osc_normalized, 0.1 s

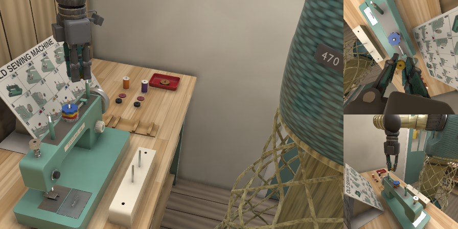R 500 -469 305, 0 0 -100, 11 -99 0, 21. Base. Camera 634 264 694, -41 -70 -58, -89 45 9

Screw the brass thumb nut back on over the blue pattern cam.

[0.065, 0.064, -0.001, 0.000, 0.005, 0.107, 0.78, 0.000, 0.000, 0.000]
